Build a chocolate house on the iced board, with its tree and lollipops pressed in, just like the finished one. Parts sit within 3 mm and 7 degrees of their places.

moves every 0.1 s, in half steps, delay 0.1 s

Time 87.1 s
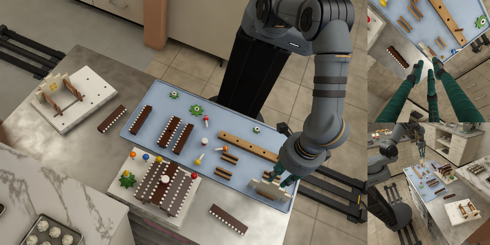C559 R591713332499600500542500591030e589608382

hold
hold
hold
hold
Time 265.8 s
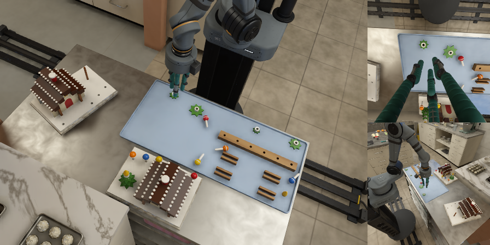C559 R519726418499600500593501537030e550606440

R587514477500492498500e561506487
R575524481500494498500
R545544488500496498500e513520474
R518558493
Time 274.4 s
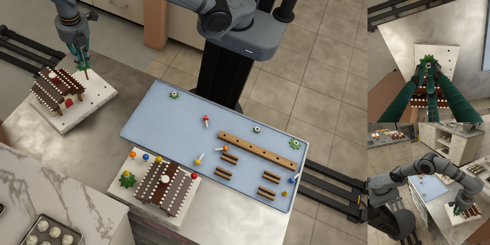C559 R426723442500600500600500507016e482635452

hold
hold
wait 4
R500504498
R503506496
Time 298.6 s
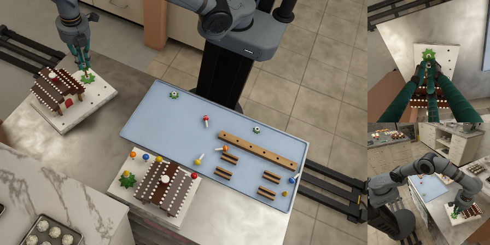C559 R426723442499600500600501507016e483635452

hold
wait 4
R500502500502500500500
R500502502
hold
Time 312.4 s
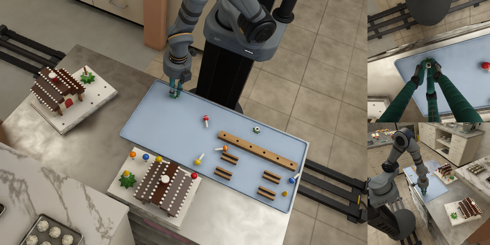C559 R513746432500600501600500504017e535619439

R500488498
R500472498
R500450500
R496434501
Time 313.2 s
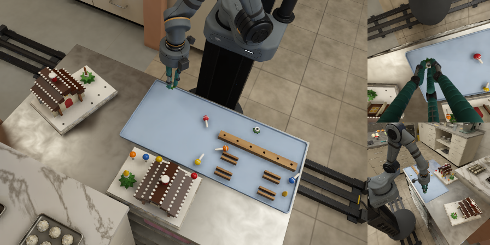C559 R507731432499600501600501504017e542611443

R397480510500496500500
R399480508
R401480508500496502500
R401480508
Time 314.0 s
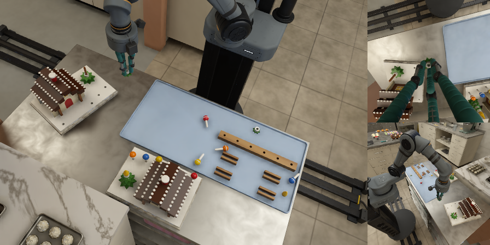C559 R464721436501600501600499510016e514618446

R403482509
R403484511499496504500
R402486513
R408492514
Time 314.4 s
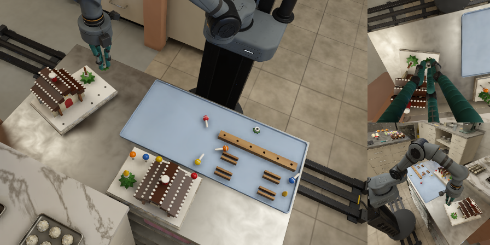C559 R441716438500600501599500513016e494626449

R423512519498498502500
R445532521
R471536513e477532504
R491528503
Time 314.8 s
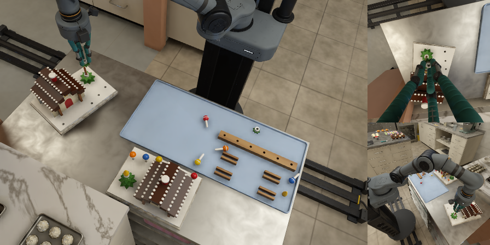C559 R427719442500600501599500513016e484633452

R500516498
hold
hold
hold
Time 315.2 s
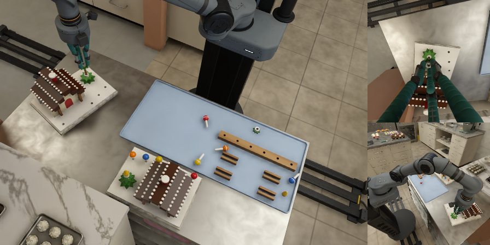C559 R426723442499600500599501514016e483636451

hold
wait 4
R500502500
R502504500
R502504498
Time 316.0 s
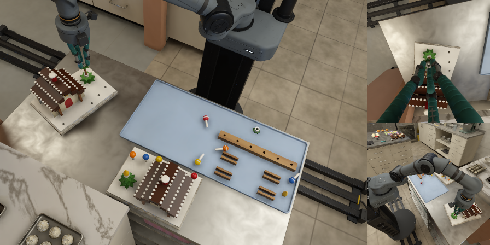C559 R426723442499600500599501514016e483636452

R502504498
hold
hold
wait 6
R498504502
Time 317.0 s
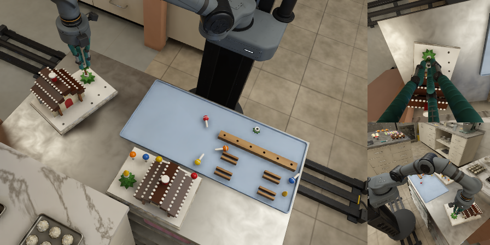C559 R426724442499600500599501514016e483636451

R498508502
R500512500
R500512500
R500512500
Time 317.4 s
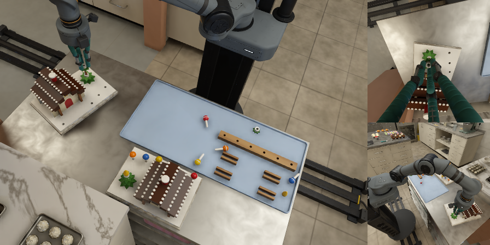C559 R426726442499600500599501514016e483637451

R500510500500500502500
hold
R500500500
hold
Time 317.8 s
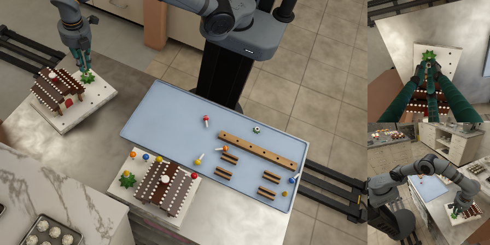C559 R426727442498600500599502514016e483637451

hold
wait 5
R500504500
R500508500
R500512500
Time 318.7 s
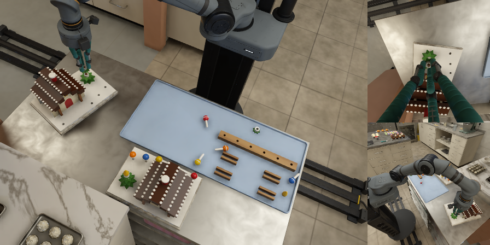C559 R426728442498600500599502514016e483637451

R500512500
R500512500
R500510500
R500506500
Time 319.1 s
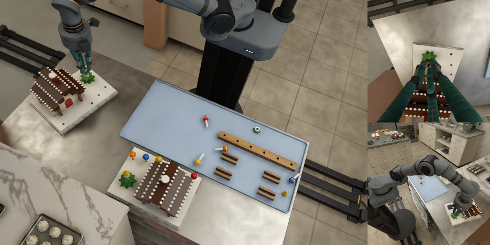C559 R426730442498600500599502513016e483638451

hold
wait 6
R500504500
R500510498
R500514498
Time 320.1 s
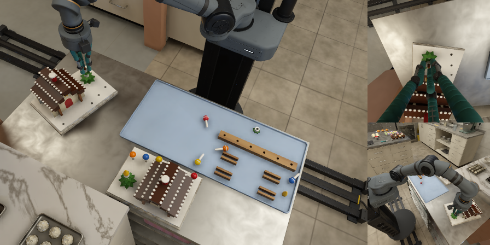C559 R426731442498600500599502514016e482639451

R500512500
R500510500
R500510500
hold
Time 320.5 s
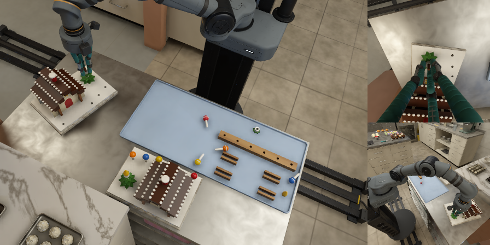C559 R426734442498600500599502514016e482640451

hold
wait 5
R500504500500500500515
R500504500500500500513
hold
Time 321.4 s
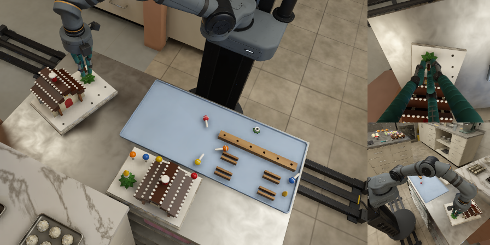C559 R426734442498600500599502514020e482640451

R500500500
hold
hold
R500488500
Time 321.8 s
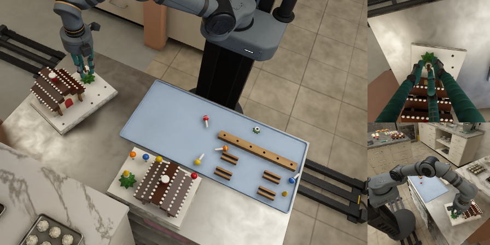C559 R426734442498600500599502514030e482640451

R500474500
R502450500
R506434499
R523438496
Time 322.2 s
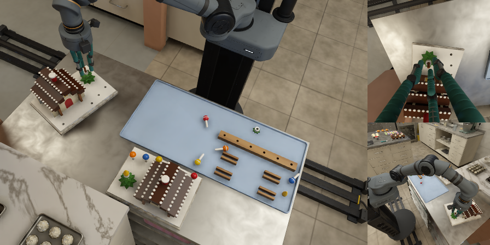C559 R426727442498600500599502514030e484635451

R545456490
R569480478
R585498471
R593506470
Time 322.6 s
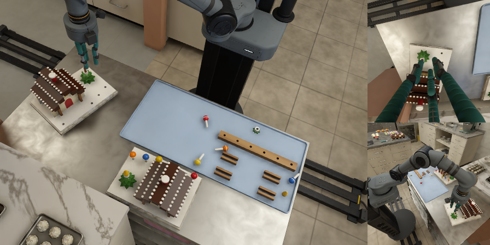C559 R437719439498600500599502514030e496626448

R592504472502498498500
R592502474
R592502474501500496500
R594502474
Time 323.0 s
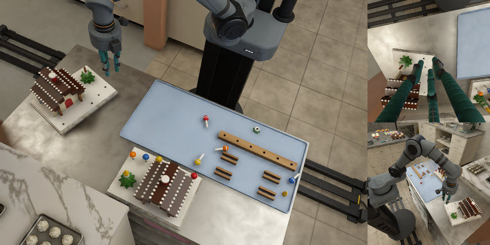C559 R457720433498600500599502514030e512619444

R596504475e574480485
R596504473500498498500
R594504474
R592506476
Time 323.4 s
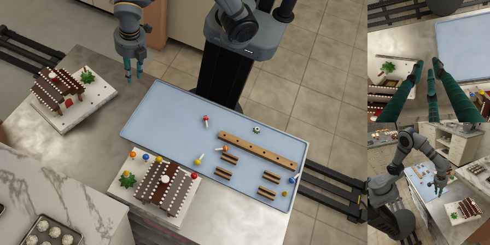C559 R478721427498600500599502515030e528614441

R594506476
R594506472
R594506472500498498500
R594506472
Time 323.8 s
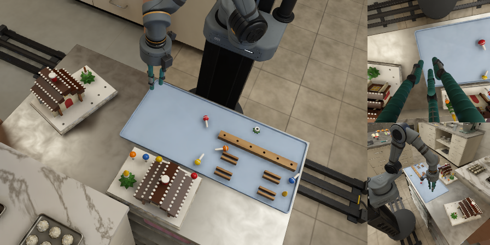C559 R498722421498600500599502515030e543610440

R592506474
R592506476
R594504476500498498500
R594504474
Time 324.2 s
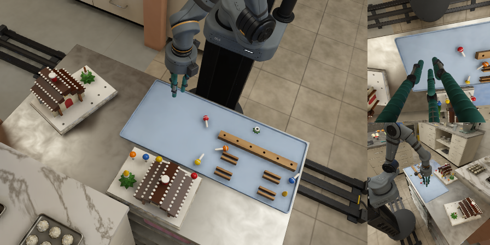C559 R519723416499600500599501516030e557608439

R592504472
R592504472
R594504472500498498500
R594506474
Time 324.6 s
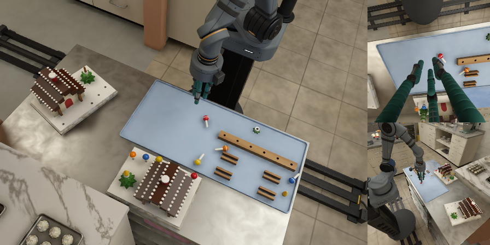C559 R536724411499600500599501517030e566607439

R592506474
R594506474
R596506473
R596506473e553508497
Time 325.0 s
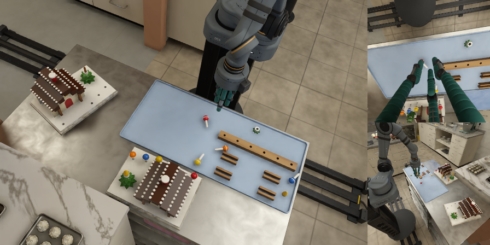C559 R557725405499600501599501517030e577607438

R592506474498498498500
R592504474
R589506471
R584514475
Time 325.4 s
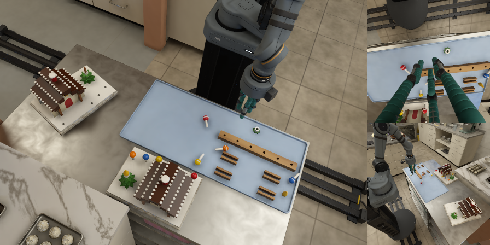C559 R580727399499600500598501518030e591609436

R575522479
R547542486
R519558493498498498500
R503552496
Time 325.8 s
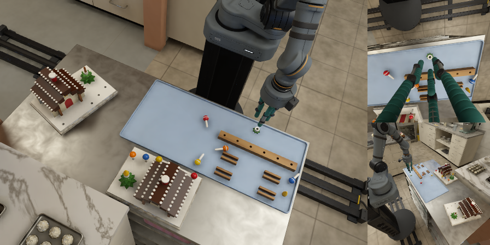C559 R593734395499600501598500518030e596614429

R496532497
R498514500
hold
hold
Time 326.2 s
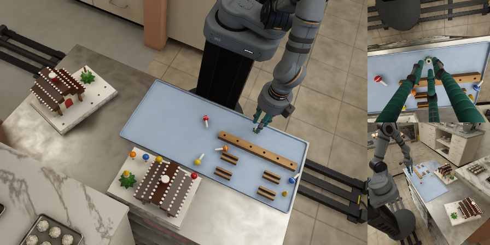C559 R593740395500600500598500519030e595616426

hold
hold
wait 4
R500508500500500502500
R500516500
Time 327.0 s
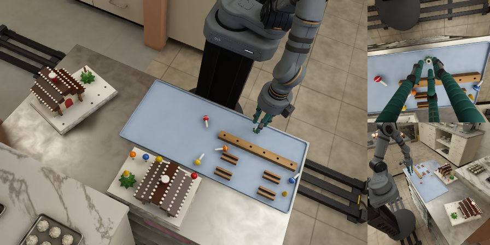C559 R593740394500600500598500519030e595616426

R500520502
R500520500502500500500
R500520500
R500518500
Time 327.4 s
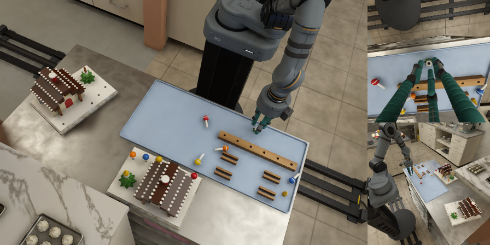C559 R593745395499600501598500519030e595619423

hold
hold
hold
R500500500500500500484
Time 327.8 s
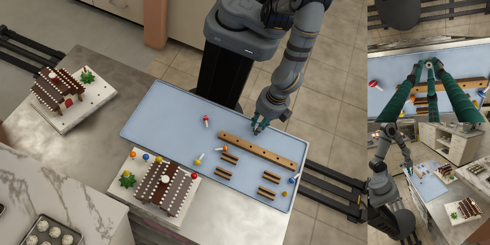C559 R593746395499600501598500519030e595620422

hold
hold
hold
hold
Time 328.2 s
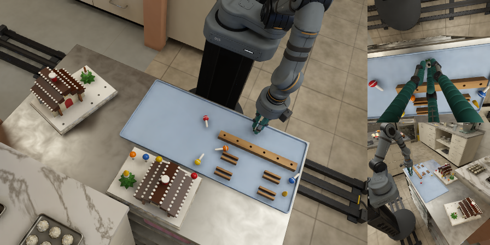C559 R593746395499600501598500519017e595620422

hold
R500500500500500500496
hold
hold
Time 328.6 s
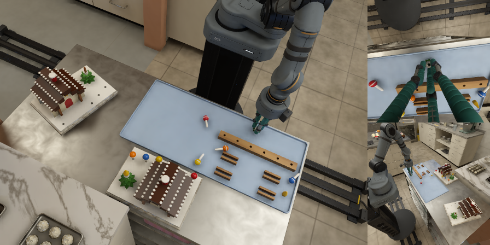C559 R593746395499600501598500519017e595620422

hold
hold
hold
hold
hold
